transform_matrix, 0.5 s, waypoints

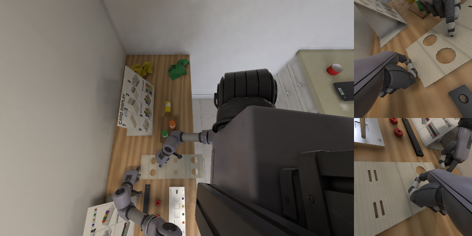R 250 -90 891, -11 -11 -99, 62 77 -16, 0, tips 33 78 94, 26 109 122, 5 40 64, -11 38 59, -27 36 55. L 418 51 891, -2 14 -99, -16 98 14, 0, tips 33 -78 95, 26 -110 121, 5 -40 64, -11 -38 59, -27 -36 55. Base. Camera 167 -53 1854, 5 -34 -94, -99 -14 0
right matrix: -0.776 0.621 -0.108 0.250 0.630 0.768 -0.114 -0.090 0.012 -0.157 -0.988 0.891; gripper: 0.000; thumb: 0.033 0.078 0.094; index: 0.026 0.109 0.122; middle: 0.005 0.040 0.064; ring: -0.011 0.038 0.059; little: -0.027 0.036 0.055
left matrix: -0.987 -0.159 -0.018 0.418 -0.160 0.977 0.138 0.051 -0.005 0.139 -0.990 0.891; gripper: 0.000; thumb: 0.033 -0.078 0.095; index: 0.026 -0.110 0.121; middle: 0.005 -0.040 0.064; ring: -0.011 -0.038 0.059; little: -0.027 -0.036 0.055
base: 0.000 0.000 0.000

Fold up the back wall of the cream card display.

right matrix: -0.772 0.621 -0.133 0.247 0.635 0.755 -0.162 -0.094 0.000 -0.210 -0.978 0.883; index: 0.025 0.104 0.124; middle: 0.005 0.039 0.065; ring: -0.011 0.037 0.059; little: -0.026 0.036 0.056
left matrix: -0.988 -0.156 -0.019 0.410 -0.157 0.978 0.138 0.049 -0.003 0.139 -0.990 0.896; thumb: 0.033 -0.079 0.095; index: 0.026 -0.110 0.122; ring: -0.012 -0.038 0.059
